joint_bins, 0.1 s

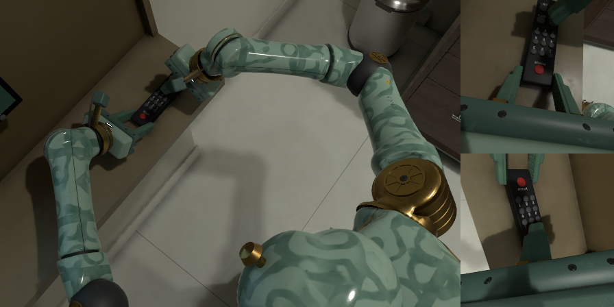R joints 67 51 -45 105 83 -76 148, 647 -231 46, 57 36 -73, 80 -4 60, 0. L joints 88 -6 -62 39 116 -75 142, 657 -137 17, 0 -74 -67, -100 0 0, 44. Torso joints 173. Camera 243 52 887, 22 -27 -94, -79 -61 -1

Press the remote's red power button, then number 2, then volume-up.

126 128 128 128 127 130 127 0 128 128 128 128 128 128 128 85 128
